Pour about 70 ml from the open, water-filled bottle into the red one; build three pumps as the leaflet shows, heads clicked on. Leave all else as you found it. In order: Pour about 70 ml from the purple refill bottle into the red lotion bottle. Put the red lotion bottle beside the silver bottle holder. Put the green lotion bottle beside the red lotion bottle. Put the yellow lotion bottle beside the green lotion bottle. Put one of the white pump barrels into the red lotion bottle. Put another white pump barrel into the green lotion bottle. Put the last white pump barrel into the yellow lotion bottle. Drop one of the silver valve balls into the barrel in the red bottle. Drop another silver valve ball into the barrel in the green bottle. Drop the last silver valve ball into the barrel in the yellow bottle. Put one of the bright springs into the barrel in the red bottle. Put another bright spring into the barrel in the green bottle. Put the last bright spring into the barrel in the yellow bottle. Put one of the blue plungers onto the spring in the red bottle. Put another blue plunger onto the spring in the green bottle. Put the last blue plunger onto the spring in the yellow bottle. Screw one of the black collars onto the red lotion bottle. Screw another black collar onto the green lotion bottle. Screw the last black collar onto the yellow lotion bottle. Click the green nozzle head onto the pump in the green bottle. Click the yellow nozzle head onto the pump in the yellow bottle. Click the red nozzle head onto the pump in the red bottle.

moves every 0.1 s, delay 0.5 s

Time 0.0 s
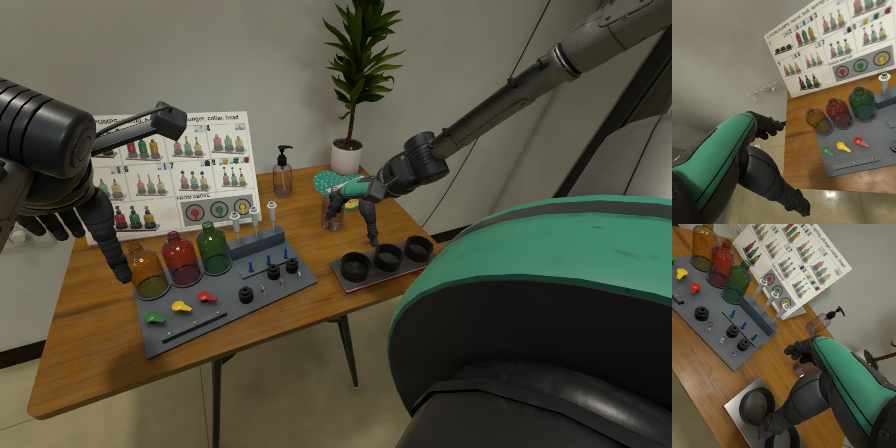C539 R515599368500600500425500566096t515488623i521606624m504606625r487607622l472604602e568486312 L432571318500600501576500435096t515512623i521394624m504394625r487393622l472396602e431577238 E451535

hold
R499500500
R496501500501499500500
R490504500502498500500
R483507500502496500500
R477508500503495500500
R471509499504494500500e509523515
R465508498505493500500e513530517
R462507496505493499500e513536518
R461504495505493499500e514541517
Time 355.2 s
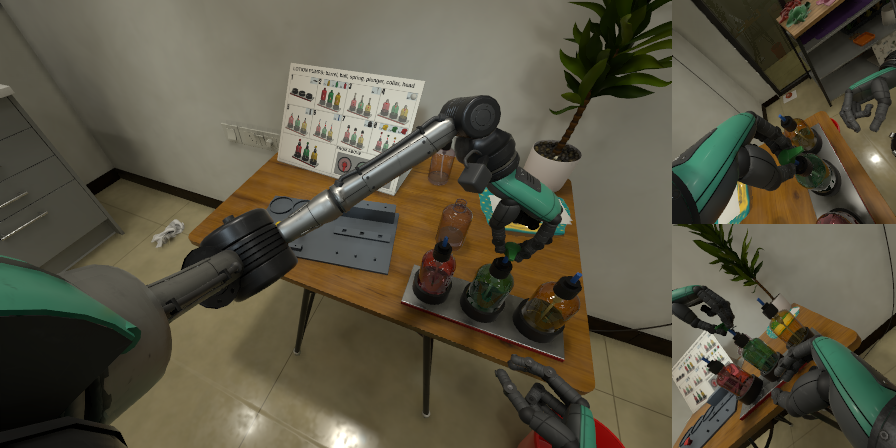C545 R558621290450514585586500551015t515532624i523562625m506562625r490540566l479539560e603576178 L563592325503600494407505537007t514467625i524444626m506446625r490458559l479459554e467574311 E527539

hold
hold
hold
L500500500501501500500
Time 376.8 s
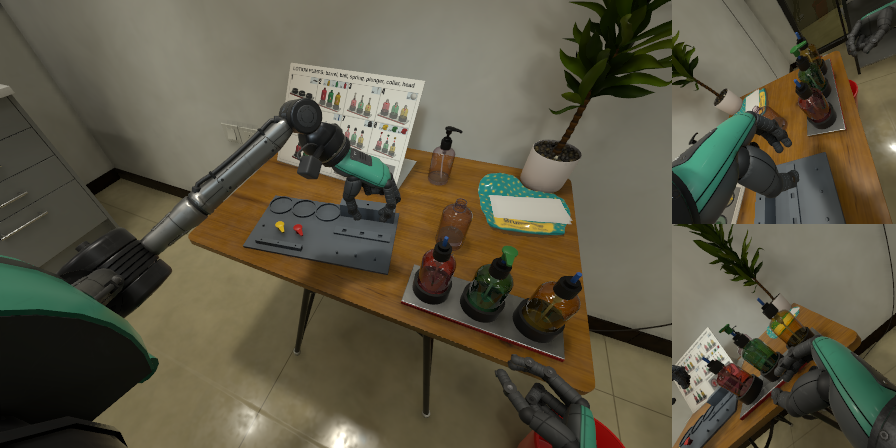C545 R558621290450514585586500551015t515532624i523562625m506562625r490540566l479539560e603576178 L508599355503600500400503500033t515477625i524429626m506430625r490460566l479461560e424576307 E527539

L457520525500490502500
L457520524500490501500
L457519524500490501500
L459518523501491501500
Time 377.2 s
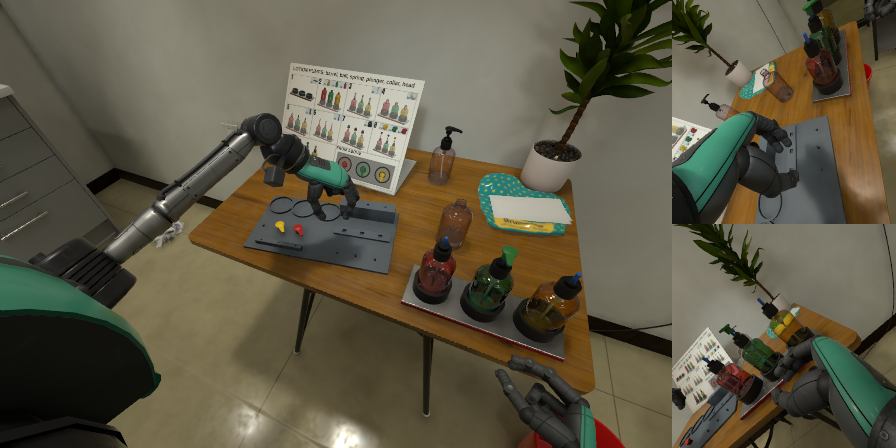C545 R558621290450514585586500551015t515532624i523562625m506562625r490540566l479539560e603576178 L490607366502600500401502486033t515477625i524429626m506430625r490460566l479461560e414575302 E527539

L465516520501492501500
L472514515500494501500
L482513511500496501500
L489512507
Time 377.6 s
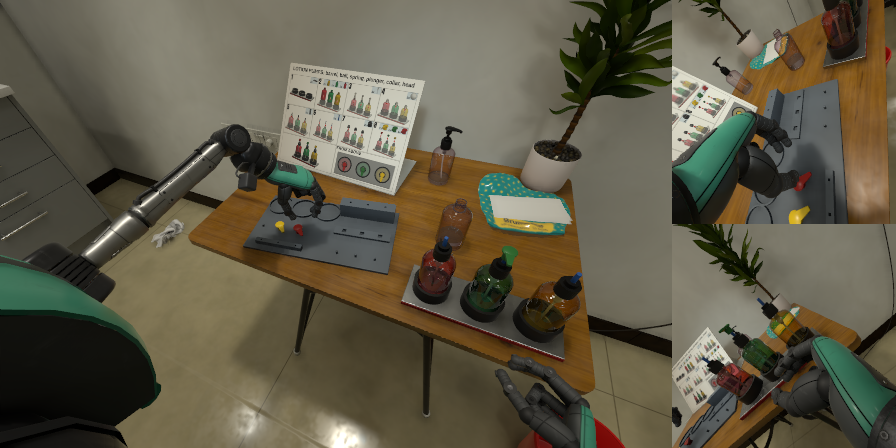C545 R558621290450514585586500551015t515532624i523562625m506562625r490540566l479539560e603576178 L472616376501600500404501473033t515477625i524429626m506430625r490460566l479461560e409574299 E527539

L496509503501499501500
L499503500
hold
hold
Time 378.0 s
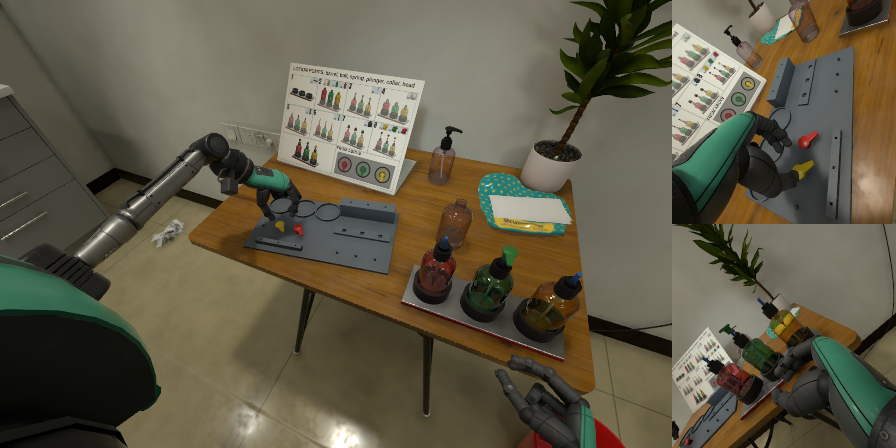C545 R558621290450514585586500551015t515532624i523562625m506562625r490540566l479539560e603576178 L458622383500600500407500463033t515477625i524429626m506430625r490460566l479461560e408574299 E527539

hold
L500500500
hold
L501500501
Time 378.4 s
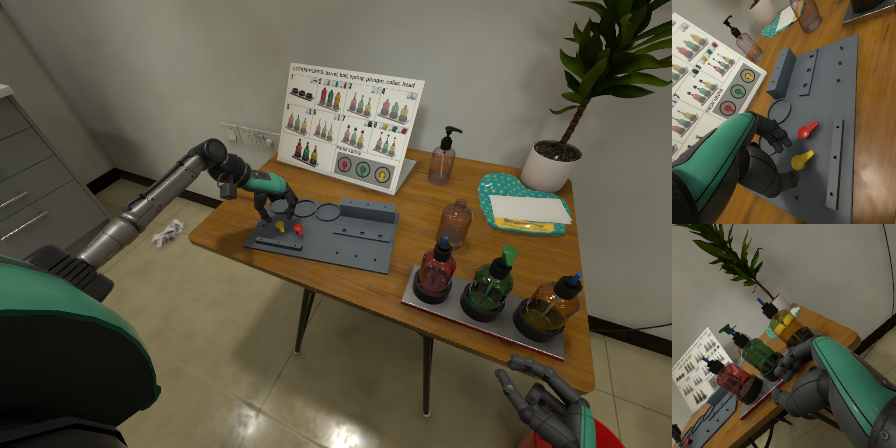C545 R558621290450514585586500551015t515532624i523562625m506562625r490540566l479539560e603576178 L457625385499600500408499462033t515477625i524429626m506430625r490460566l479461560e408574299 E527539

hold
hold
hold
L499506498500496499500
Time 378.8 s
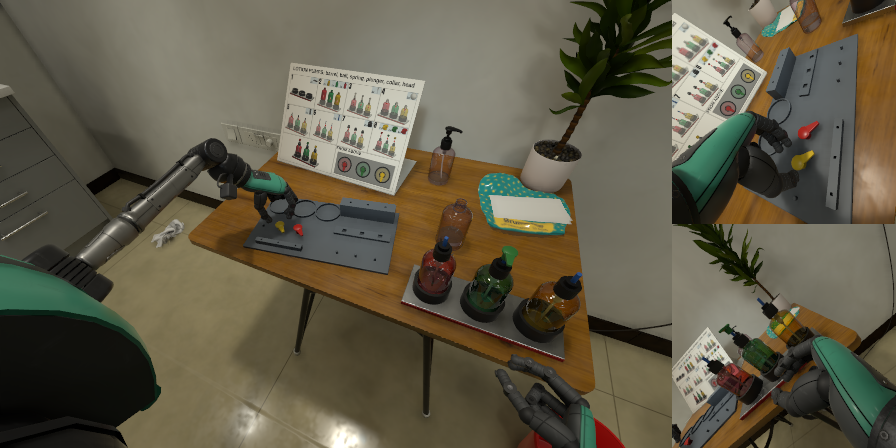C545 R558621290450514585586500551015t515532624i523562625m506562625r490540566l479539560e603576178 L457625385499600501408499462033t515477625i524429626m506430625r490460566l479461560e408574299 E527539

L499511497500493498500
L499514498
L500514499500498500500
L500513499
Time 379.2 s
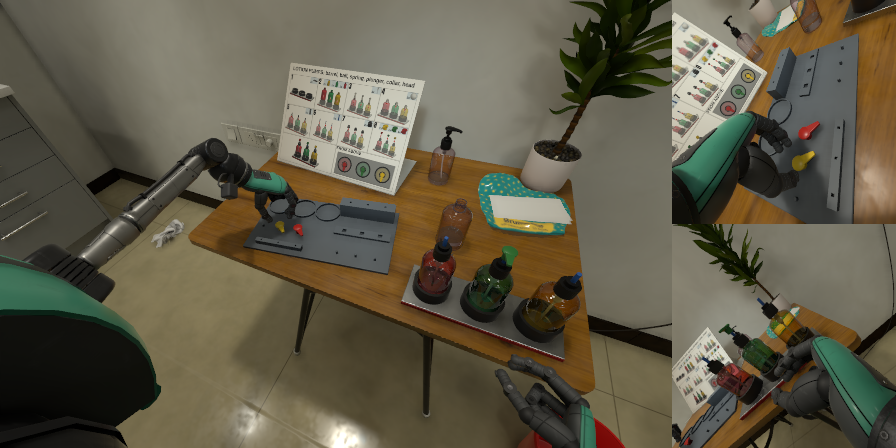C545 R558621290450514585586500551015t515532624i523562625m506562625r490540566l479539560e603576178 L457625385499600500408499462033t515477625i524429626m506430625r490460566l479461560e408574299 E527539

L500510500
hold
L500502500
hold
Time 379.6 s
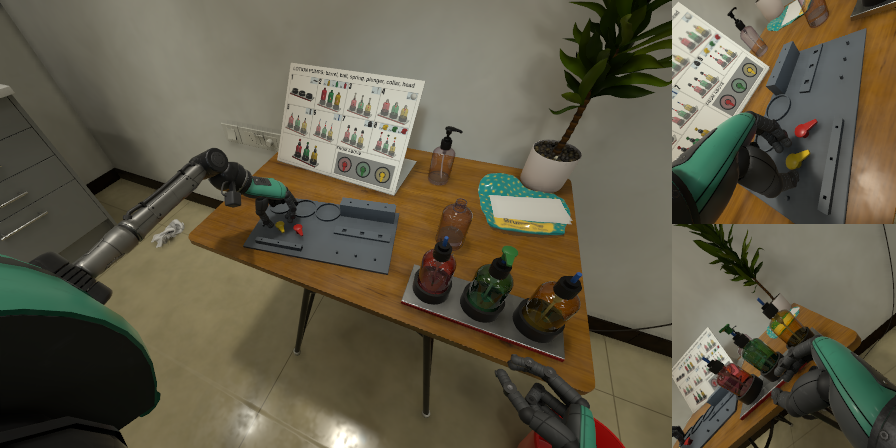C545 R558621290450514585586500551015t515532624i523562625m506562625r490540566l479539560e603576178 L457630384501600500410501456033t515477625i524429626m506430625r490460566l479461560e408576297 E527539

Lt500493500i500506500m500505500
hold
Li500506500m500505500
Lt500493500i500506500m500505500
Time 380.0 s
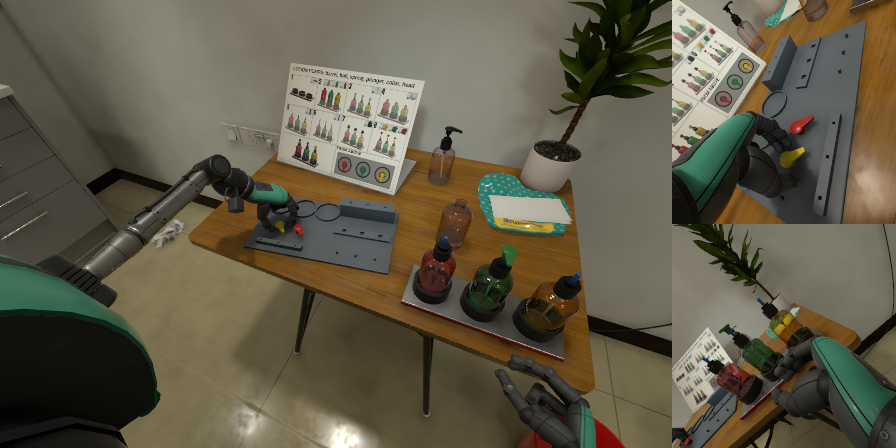C545 R558621290450514585586500551015t515532624i523562625m506562625r490540566l479539560e603576179 L457633384500600500410500455033t515477625i524429626m506430625r490460566l479461560e409577297 E527539

Lt500493499i500506500m500505500
Lt500493499i500506500m500505500
Lt500493499i500506500m500505500
Lt500499500i500501500m500505500
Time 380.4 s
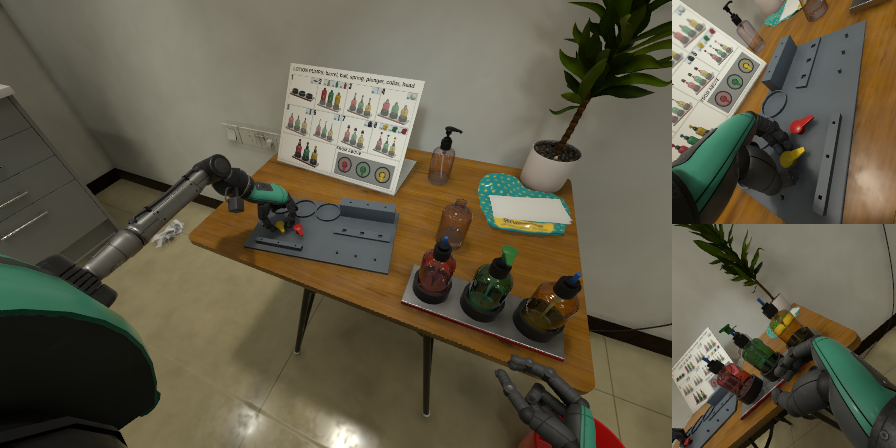C545 R558621290450514585586500551015t515532624i523562625m506562625r490540566l479539560e603576179 L457633384500600500410500455025t515474625i524434626m506434625r490460566l479461560e409577297 E527539

Lm500505500
Lm500505500
Lm500505500
Lt501496499i500504499m500501499
